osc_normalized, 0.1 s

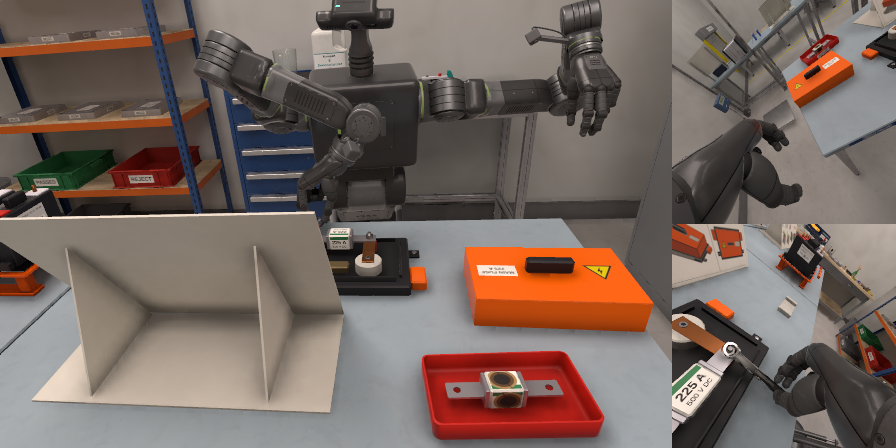R 407 -114 49, 5 -1 -100, -9 -100 0, 7, tips 15 36 124, 24 58 125, 6 58 125, -9 40 66, -22 40 59. L 335 443 192, 0 0 -100, -100 0 0, 58, tips 15 -10 124, 24 -83 125, 7 -83 125, -10 -41 66, -21 -39 59. Base. Camera 1243 -34 467, -89 -5 -46, -1 100 -8

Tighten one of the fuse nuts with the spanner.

[-0.003, 0.001, -0.018, 0.000, 0.000, 0.000, 0.85, 0.000, 0.000, 0.000, 0.000, 0.000, 0.000, 0.000, 0.000, 0.000, 0.000, 0.000, 0.000, 0.000, 0.000, 0.000, 0.000, 0.000, 0.000, 0.000, 0.000, 0.000, -0.23, 0.000, 0.000, 0.000, 0.000, 0.000, 0.000, 0.000, 0.000, 0.000, 0.000, 0.000, 0.000, 0.000, 0.000, 0.000, 0.000, 0.000, 0.000]
